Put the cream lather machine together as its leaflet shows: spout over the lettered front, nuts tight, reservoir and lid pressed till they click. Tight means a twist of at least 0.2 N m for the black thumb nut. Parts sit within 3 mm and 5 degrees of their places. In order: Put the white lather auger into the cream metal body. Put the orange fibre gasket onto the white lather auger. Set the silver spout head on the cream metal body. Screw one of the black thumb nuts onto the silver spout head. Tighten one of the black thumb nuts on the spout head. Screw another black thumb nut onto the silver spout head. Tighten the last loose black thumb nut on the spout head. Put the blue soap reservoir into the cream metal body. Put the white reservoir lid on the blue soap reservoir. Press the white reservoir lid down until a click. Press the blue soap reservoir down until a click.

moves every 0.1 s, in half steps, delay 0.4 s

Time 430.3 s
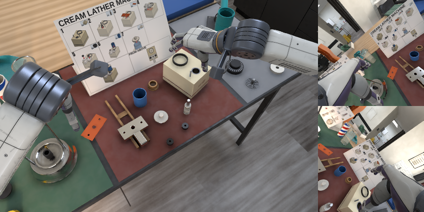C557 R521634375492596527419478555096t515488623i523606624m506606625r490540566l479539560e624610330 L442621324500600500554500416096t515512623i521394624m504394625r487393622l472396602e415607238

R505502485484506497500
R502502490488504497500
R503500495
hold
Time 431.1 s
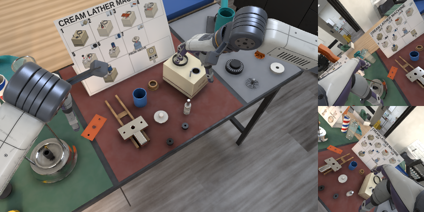C557 R524636367500600500426500567096t515488623i523606624m506606625r490540566l479539560e620609331 L442621324500600500554500416096t515512623i521394624m504394625r487393622l472396602e415607238

R500550500500488500500t500514501i501487500m500488500
R501566498500486500500t500511500i501489500m500488500
R501570498500486500500t500512500i500488500m500488500
R498570499500486500500t500513500i500488500m500488500
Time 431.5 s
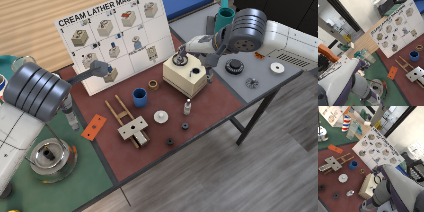C557 R524638367500600500425500566088t515495624i523596626m506599625r490540566l479539560e620609331 L442621324500600500554500416096t515512623i521394624m504394625r487393622l472396602e415607238

R499572502500484500500t500512500i500490500m500488500
R499570502500484500500t500510500i500495500m500490500e504514495
R500564500499486502500t500502500i500496500m500495500
R501552498499490502500t500502500m501497500
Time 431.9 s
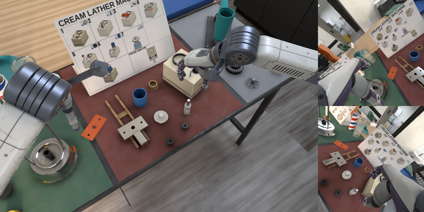C557 R524650367501600500420500559062t515508624i524583625m506586625r490540566l479539560e623614330 L442621324500600500554500416096t515512623i521394624m504394625r487393622l472396602e415607238

R501540498500492500500t500503499i500497499m500498499r500500499
R501528498502494501500t501513498i499493499m500493498r500500497l500500498
R500514500t500504500i500498500m500498500r500500499l500500499
Rt500498501i500502501m500502501r500500501l500500501
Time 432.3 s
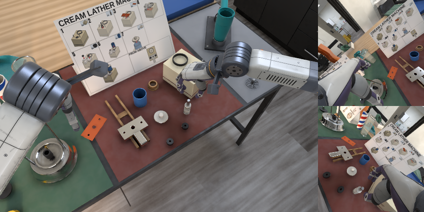C557 R524667367500600499413500549039t515519625i524573625m506573625r490540566l479539560e623617329 L442621324500600500554500416096t515512623i521394624m504394625r487393622l472396602e415607238

Rl500500501
Ri500503500
R500500500
R500504500
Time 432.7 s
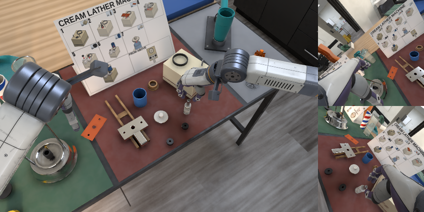C557 R524672367500600500411500546027t516527624i523568625m506569625r490540565l479539559e624620328 L442621324500600500554500416096t515512623i521394624m504394625r487393622l472396602e415607238

R502510501
R502518501
R502522501
R501524498
R499524497
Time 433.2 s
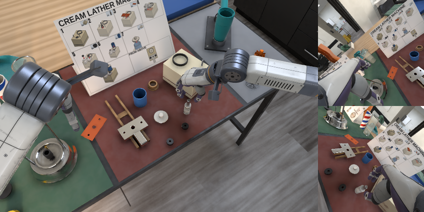C557 R524672367500600500411500546035t515522625i524572625m506572625r490540566l478539560e623620328 L442621324500600500554500416096t515512623i521394624m504394625r487393622l472396602e415607238

R498516499
R497510501
hold
R500502500
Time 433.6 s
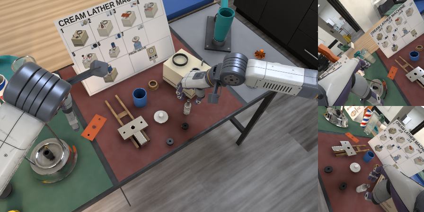C557 R525676367500600500411500546036t515522625i524572625m506572625r490540566l478539560e623621328 L442621324500600500554500416096t515512623i521394624m504394625r487393622l472396602e415607238

hold
hold
Rt500507500i500496500m500495500
hold
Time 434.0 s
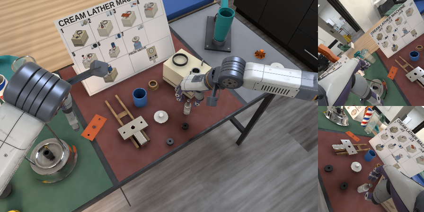C557 R524679367500600500411500546036t515522625i524572625m506572625r490540566l478539560e623622328 L442621324500600500554500416096t515512623i521394624m504394625r487393622l472396602e415607238

Ri500496500m500495500
Rt500505500i500496500m500495500
Rt500505500i500496500m500495500
Ri500496500m500495500
Rt500505500i500496500m500495500
Rt500505500i500496500m500495500
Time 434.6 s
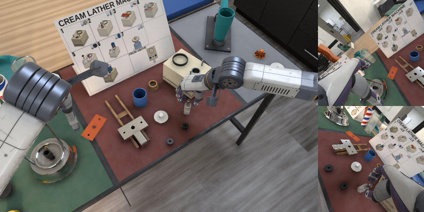C557 R524679367500600500411500546025t515528625i524569625m506568625r490540566l478539560e623622328 L442621324500600500554500416096t515512623i521394624m504394625r487393622l472396602e415607238

Rt500505500i500496500m500495500
Rt500505500i500496500m500495500
Rt499506499i500495500m500494499
Rt499500499i500495500m500500499
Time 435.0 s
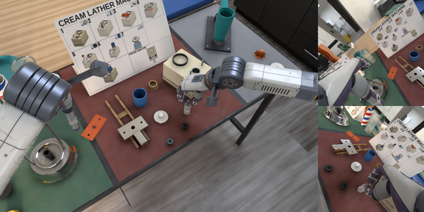C557 R524679367500600500411500546014t515533625i524564625m506562626r490540566l478539560e623622328 L442621324500600500554500416096t515512623i521394624m504394625r487393622l472396602e415607238

Rt500502499i500499500m500498499
Rt500509497i499499499m500496498r500500499
Rt501515496i499497499m500493498r500500497l501500497
Ri499496498
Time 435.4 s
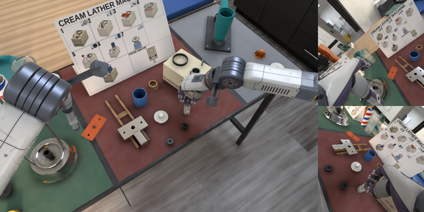C557 R524679367500600500411500546005t516537625i524559625m506557626r490540566l478539560e623622328 L442621324500600500554500416096t515512623i521394624m504394625r487393622l472396602e415607238

Rt501512496i499495498r500500497
R500492500i499494498r500500497l501501497
R502478501t500510497
R502458501r500500497
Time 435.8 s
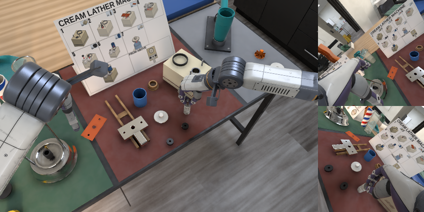C557 R524679367500600500411500546004t515539624i524558626m506557626r490540565l479539559e623622328 L442621324500600500554500416096t515512623i521394624m504394625r487393622l472396602e415607238

R501440498500502500500r500500497l500500498
R502430496
R503428499498502499500t500511496r500501497l500500498
R502430501498502499500
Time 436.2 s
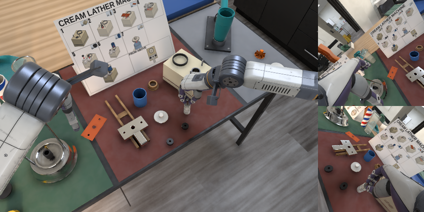C557 R524677367500600500411500546003t516540624i524559626m506556626r490540561l479540555e623621328 L442621324500600500554500416096t515512623i521394624m504394625r487393622l472396602e415607238

R502430501500502500500e497472505
R507440508500504500500r500501499l500501499
R514454522500506500500
R522472537500508500500
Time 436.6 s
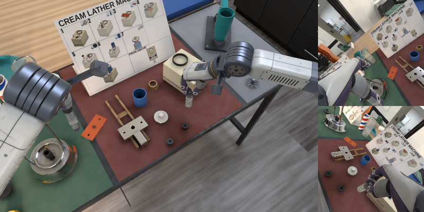C557 R525665367500600500412500547003t516539625i524558625m506556626r490540559l479540553e624617328 L442621324500600500554500416096t515512623i521394624m504394625r487393622l472396602e415607238

R529488551500510500500r499501499l500501499
R534496558500512500500
R536498559500512500500
R530500558500510500500
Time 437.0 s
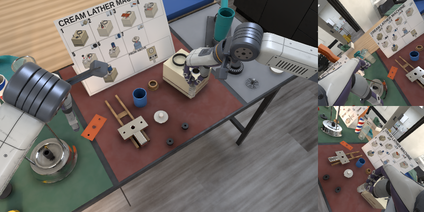C557 R526650369500600500413500550003t516540625i524558626m506556626r490541557l478541552e624613329 L442621323500600500554500416096t515512623i521394624m504394625r487393622l472396602e415607238

R519504558501512498500
R505508554501512498500
R492512549500512500500t501513496i498493498m499493497r500501500
R484512539502512501500t500510497i499494498m499494497
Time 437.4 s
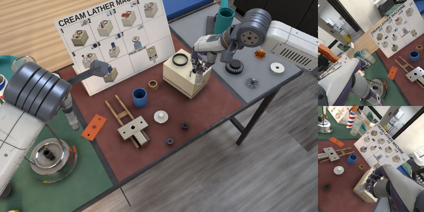C557 R533648381500600500418500557003t516540625i524558626m506556626r490542556l478542551e625612329 L442621324500600500554500416096t515512623i521394624m504394625r487393622l472396602e415607238

R484510528503510499500t501511497
R490506517t500510496m500495497
R495502506500502500500
hold
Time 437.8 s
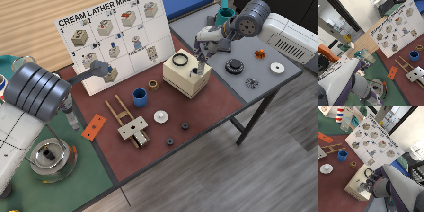C557 R535649391500600499422501563002t516540625i524558626m506556626r490542556l478542551e620613331 L442621324500600500554500416096t515512623i521394624m504394625r487393622l472396602e415607238

Rm500497499
hold
hold
R502500501501500503500
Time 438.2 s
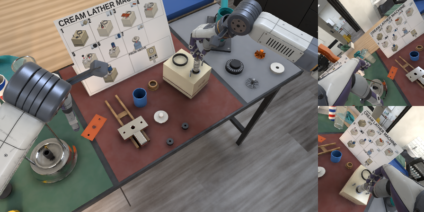C557 R532651397500600500426500567002t516540624i524558626m506554625r490543556l478542551e616614333 L442621324500600500554500416096t515512623i521394624m504394625r487393622l472396602e415607238

R504502502
R505502503500500504500
R505504504500500504500
R504506502500500504500
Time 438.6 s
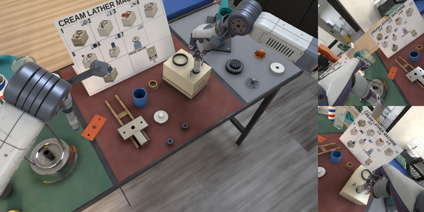C557 R532651397500600500426500567002t516540624i524558626m506555625r490543556l478542551e616614333 L442621324500600500554500416096t515512623i521394624m504394625r487393622l472396602e415607238

R502506501
R502502501501500503500
R502500501i498493497
hold
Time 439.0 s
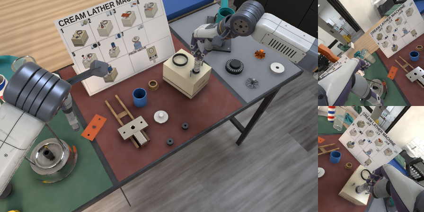C557 R533652397498600500426498568002t516540624i524558626m506555625r490543556l478542551e618615332 L442621324500600500554500416096t515512623i521394624m504394625r487393622l472396602e415607238

hold
R499504502
R499506502
R499510502e500496500
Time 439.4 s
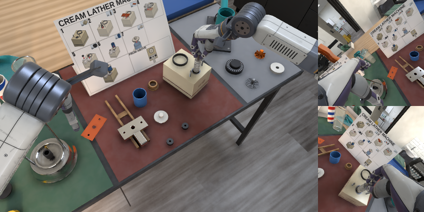C557 R534653398495600501426496568002t516540624i524558625m506555625r490543556l478542551e619615332 L442621324500600500554500416096t515512623i521394624m504394625r487393622l472396602e415607238

R499514502
R500516500
R501518498
R500516500
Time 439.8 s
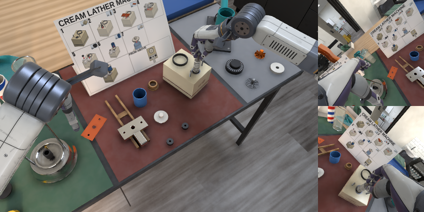C557 R534653398496600501426496568002t516540624i524558625m506555625r490543556l478542551e619615332 L442621324500600500554500416096t515512623i521394624m504394625r487393622l472396602e415607238

R500516500
R501516498
R501516498
R501514498
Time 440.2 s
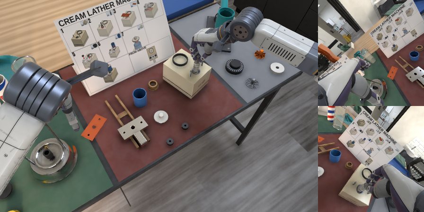C557 R534657398496600501426496568002t516540624i524558625m506555625r490543556l478542551e619616331 L442621324500600500554500416096t515512623i521394624m504394625r487393622l472396602e415607238

R499514497
R498516499
R500516500
R500514500
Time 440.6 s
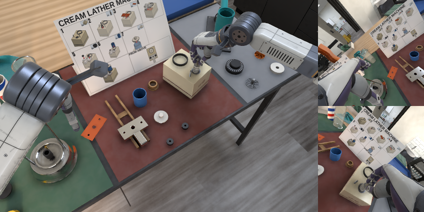C557 R534660398496600501426496568002t516540624i524558625m506555625r490543556l478542551e619617331 L442621324500600500554500416096t515512623i521394624m504394625r487393622l472396602e415607238

R500510500
R500508500
R500506500
hold
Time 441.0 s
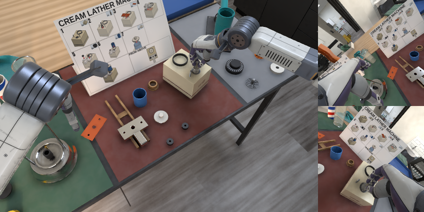C557 R533664398496600501426496567002t516540624i524558625m506555625r490543556l478542551e619618331 L442621324500600500554500416096t515512623i521394624m504394625r487393622l472396602e415607238

hold
hold
R500502500
R500504500
